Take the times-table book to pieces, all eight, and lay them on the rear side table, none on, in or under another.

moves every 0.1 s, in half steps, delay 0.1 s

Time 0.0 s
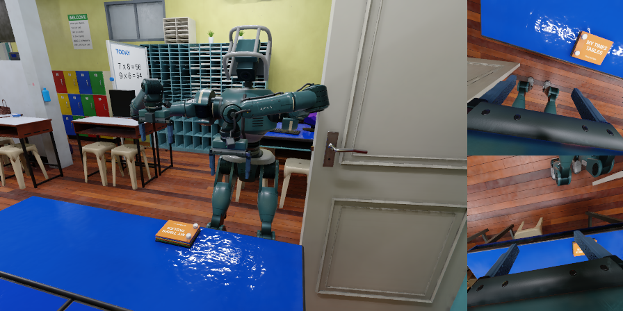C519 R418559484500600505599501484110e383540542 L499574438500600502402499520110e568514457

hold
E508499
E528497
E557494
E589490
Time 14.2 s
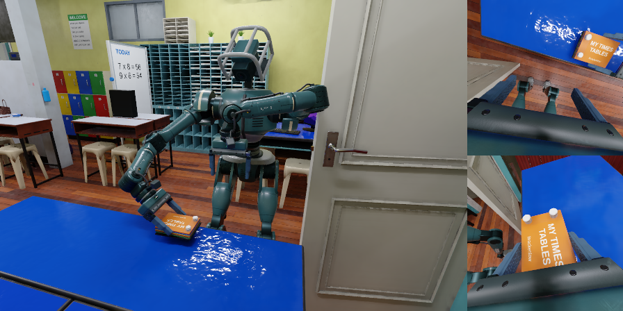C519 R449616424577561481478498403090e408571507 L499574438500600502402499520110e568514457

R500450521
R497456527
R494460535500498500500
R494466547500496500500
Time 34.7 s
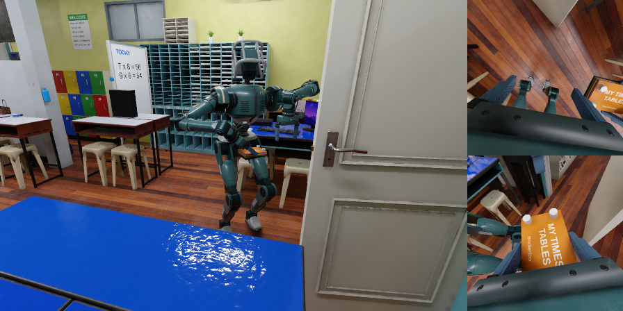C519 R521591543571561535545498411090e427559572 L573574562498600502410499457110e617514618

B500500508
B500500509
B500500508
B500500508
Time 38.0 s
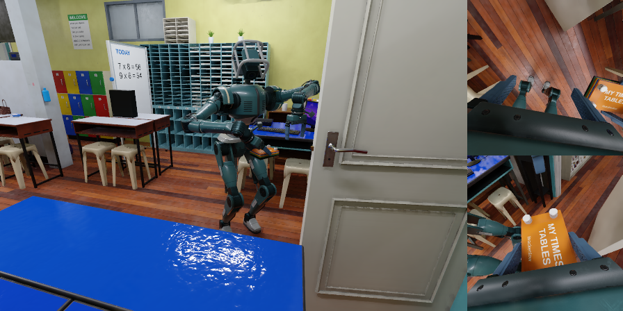C519 R537591544566561544557498418090e441559561 L586574570498600502416499446110e623514632

B500500504
B500500505
B500500505
B500500506
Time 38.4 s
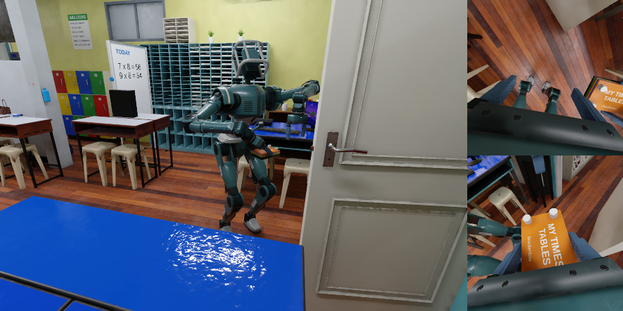C519 R539591544565561545558498418090e442559560 L587574571498600502417499445110e623514633

B500500506
B500500506
B500500507
B500500508
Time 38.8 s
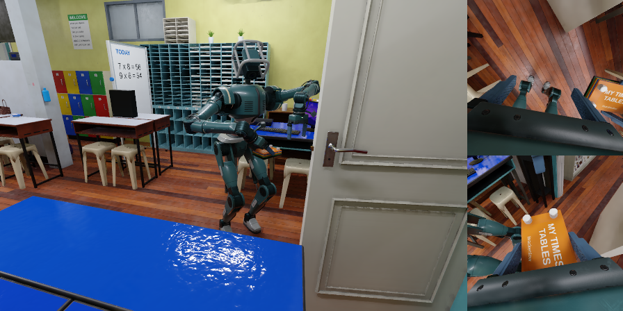C519 R541591545565561546559498419090e444559558 L589574572498600502418499443110e624514635

B500500508
B500500508
B500500508
B500500508
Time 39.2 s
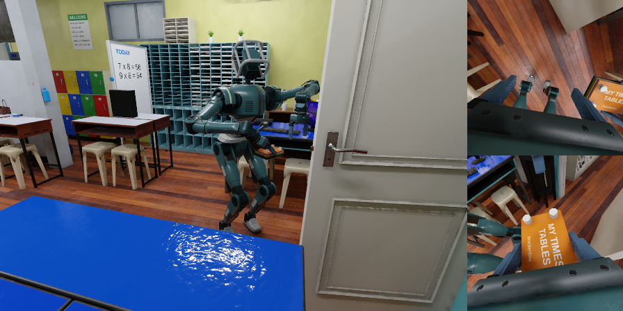C519 R544591545563561547561498421090e447559557 L591574574498600501419499441110e625514638

B500500508
B500500508
B500500509
B500500509
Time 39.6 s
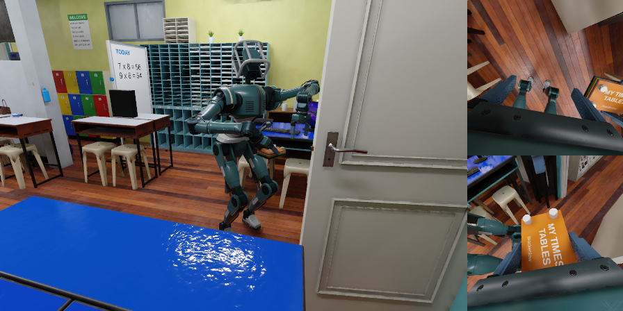C519 R547591546562561549563498422090e450559555 L594574576498600501420499439110e625514641

B500500509
B500500509
B500500509
B500500508
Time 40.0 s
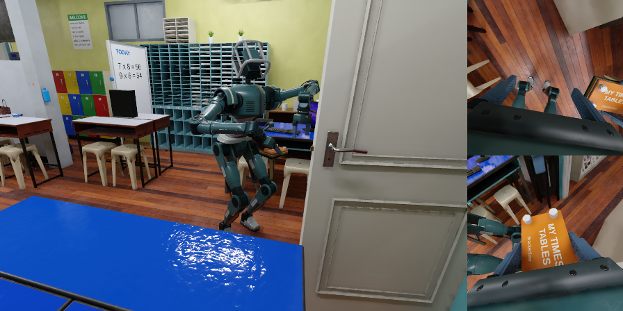C519 R550591547561561551565498424090e453559553 L596574578498600501422499437110e626514644

B500500508
B500500508
B500500508
B500500507
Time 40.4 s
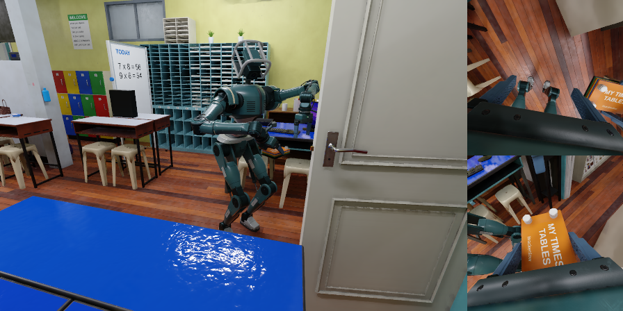C519 R554591548559561552567498426090e456559551 L598574580498600501424499435110e627514647

B500500507
B500500507
B500500507
B500500506
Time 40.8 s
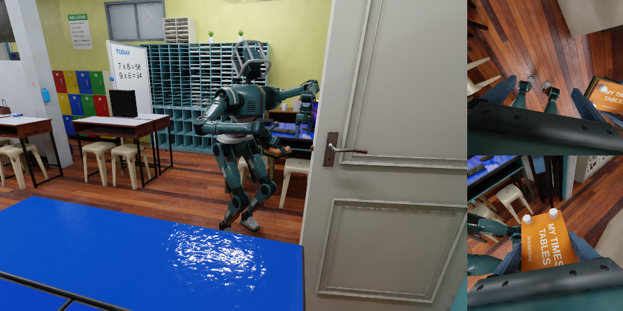C519 R556591549558561554569498427090e459559550 L600574582498600501425499433110e627514649

B500500506
B500500505
B500500505
B500500504
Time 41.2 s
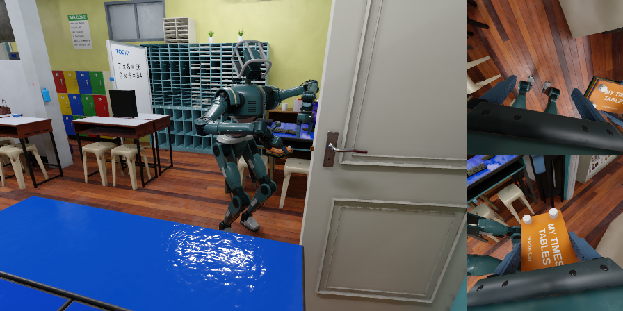C519 R558591549557561555570498429090e461559549 L602574584498600501427499432110e627514651

B500500504
B500500503
B500500503
hold
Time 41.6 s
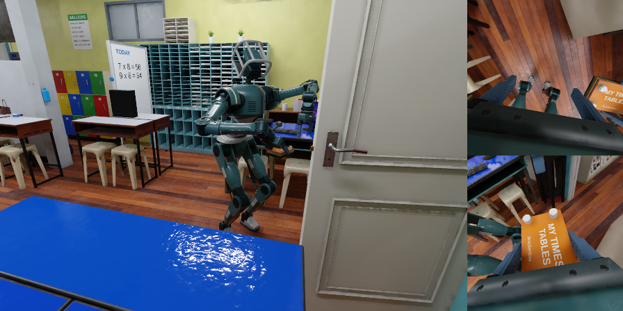C519 R560591550557561555571498430090e462559548 L603574585498600501427499431110e627514652

B500500502
hold
hold
B500500503
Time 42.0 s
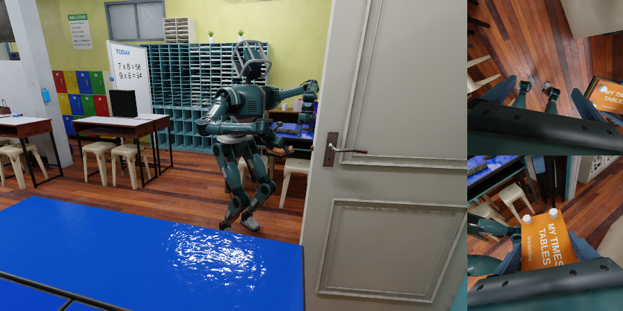C519 R561591550556561556571498430090e463559548 L603574585498600501428499431110e628514653

B500500507
B500500511
B500500511
B500500508
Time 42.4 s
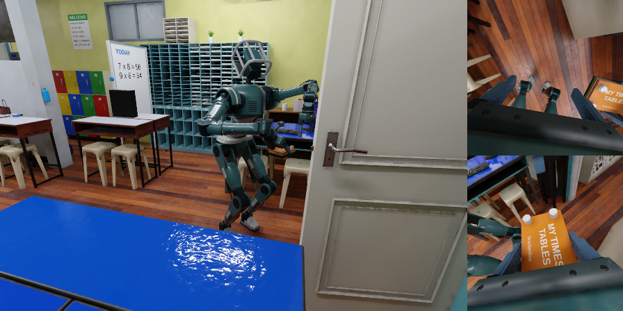C519 R563591551555561557573498431090e465559547 L605574587498600501429499429110e628514655

hold
hold
B500500501
hold
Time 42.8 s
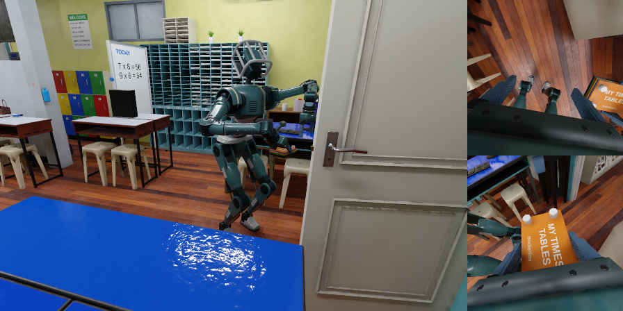C519 R564591552554561557574498432090e467559546 L606574588498600501430499428110e628514657

B500500502
B500500503
B500500504
B500500504
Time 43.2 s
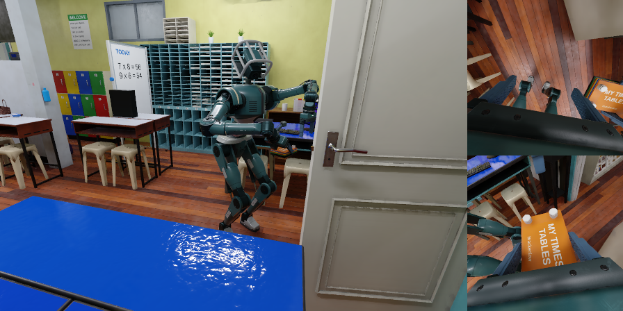C519 R565591552554561558574498433090e468559546 L607574589498600501431499428110e628514657

B500500504
B500500505
B500500505
B500500506
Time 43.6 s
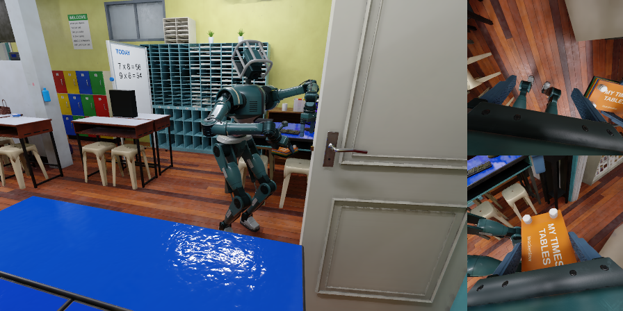C519 R567591553553561559575498434090e469559545 L608574590498600501432499427110e628514659

B500500506
B500500507
B500500507
B500500507
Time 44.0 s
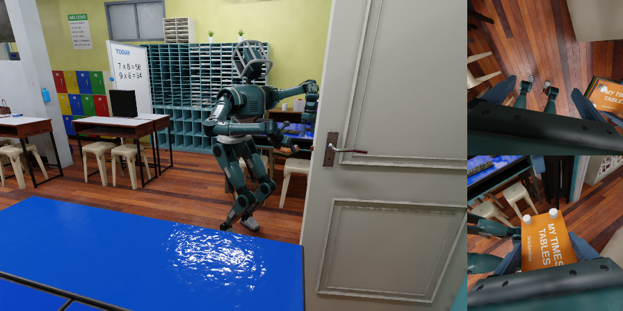C519 R569591554552561560577498436090e472559544 L609574592498600501433499425110e628514661

B500500507
B500500508
B500500508
B500500508
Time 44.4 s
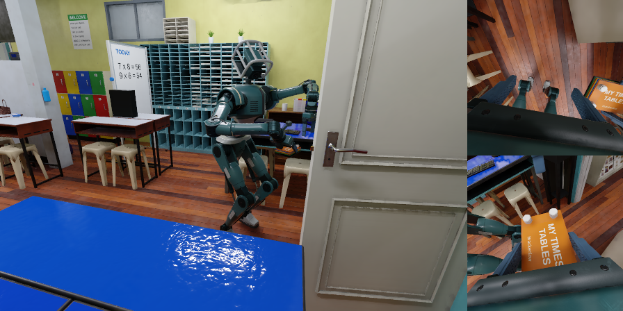C519 R572591555550561561578498438090e475559543 L611574594498600501435499424110e628514664

B500500509
B500500509
B500500509
B500500509
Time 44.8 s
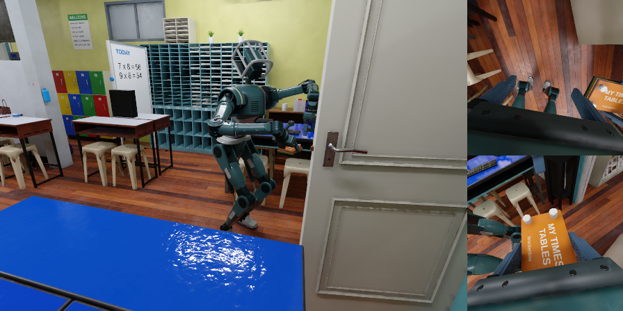C519 R575591556549561562580498440090e478559542 L613574596498600501437499422110e628514667

B500500508
B500500508
B500500509
B500500509
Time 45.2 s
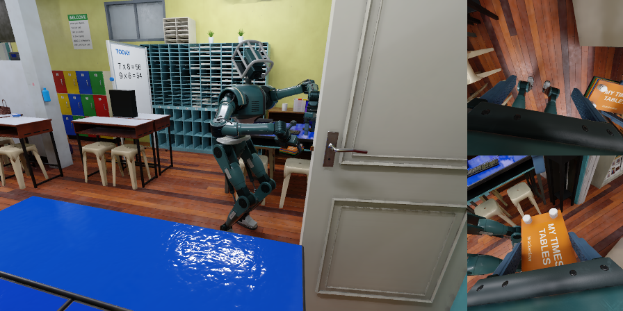C519 R578591558547561564581498442090e481559541 L615574599498600501439499421110e628514669

B500500508
B500500508
B500500508
B500500507
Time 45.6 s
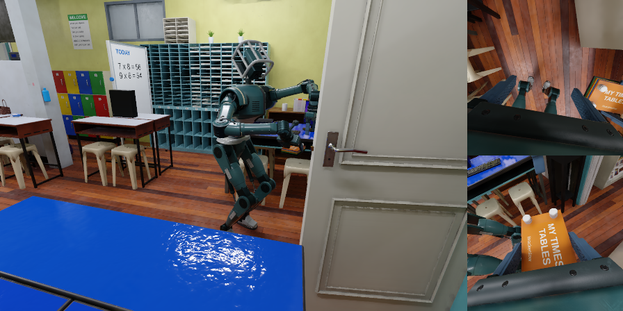C519 R581591560545561565583498444090e485559540 L617574602498600501441499419110e628514672

B500500507
B500500507
B500500507
B500500506
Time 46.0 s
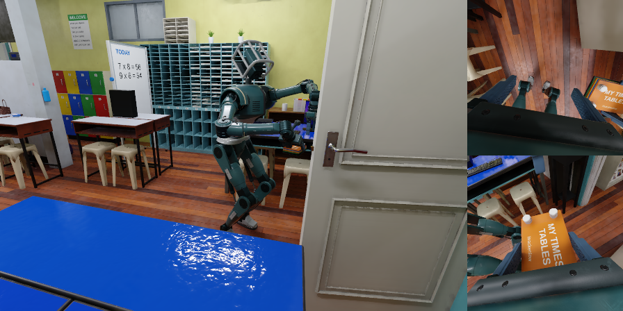C519 R583591561544561566584498446090e488559539 L618574604498600501443499418110e628514675

B500500505
B500500505
B500500505
B500500504
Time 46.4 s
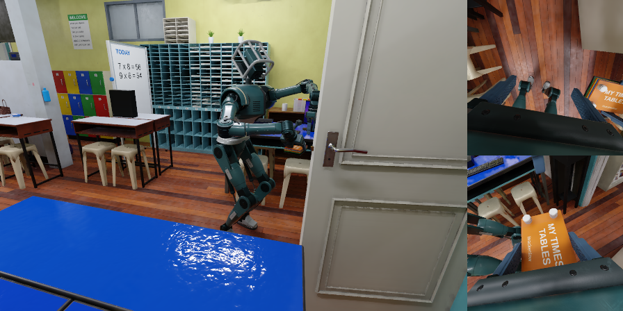C519 R585591562543561567585498447090e490559539 L619574605498600501445499417110e628514677

B500500504
B500500503
B500500503
hold
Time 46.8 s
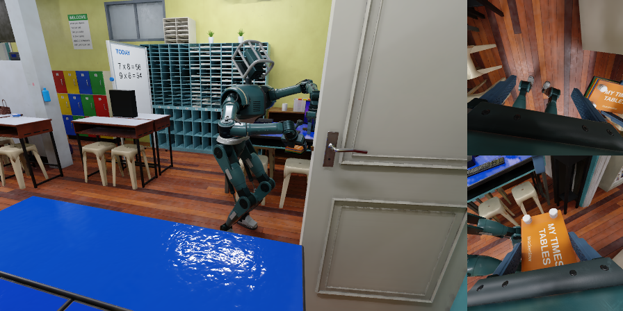C519 R586591563542561567585498448090e491559538 L620574607498600501445499416110e628514678

B500500501
hold
B500500501
B500500505
B500500509
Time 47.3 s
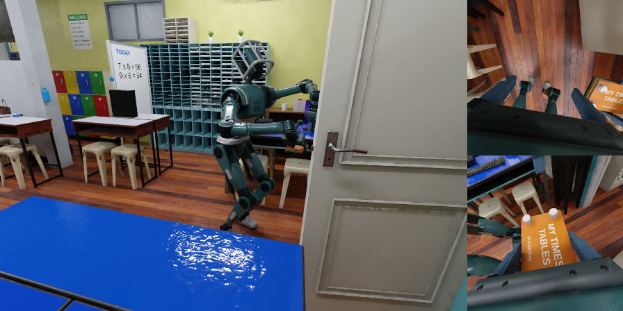C519 R587591563542561567586498449090e492559538 L620574607498600501446499416110e628514679

B500500511
B500500510
B500500507
hold
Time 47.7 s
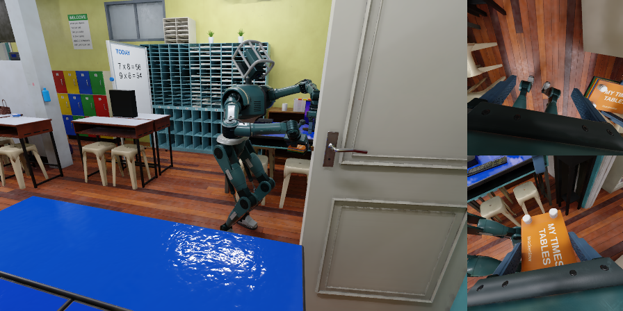C519 R590591565540561568587498451090e496559538 L622574610498600501449499414110e627514682

hold
B500500500
B500500502
B500500503
B500500503
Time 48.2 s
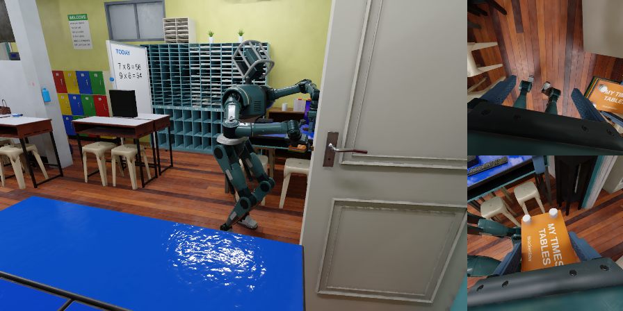C519 R590591566539561569588498452090e497559537 L622574611498600501449499414110e627514683

B500500503
B500500504
B500500505
B500500505
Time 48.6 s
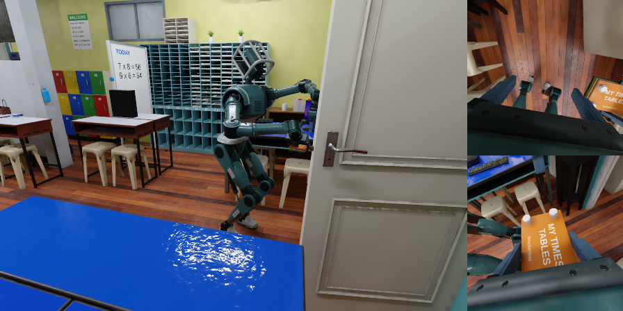C519 R592591567538561569588498453090e498559537 L623574612498600501450499413110e627514684

B500500505
B500500506
B500500506
B500500507
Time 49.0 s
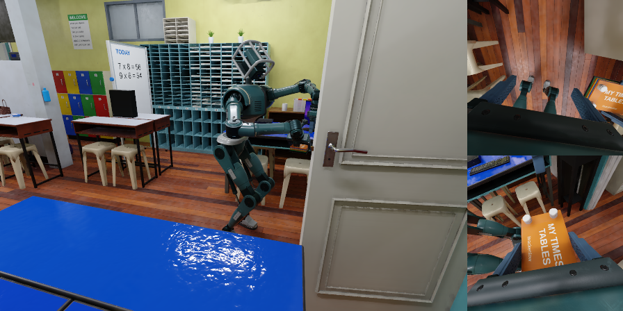C519 R593591568537561570589498454090e500559537 L624574614498600501452499412110e627514686

B500500507
B500500507
B500500508
B500500508
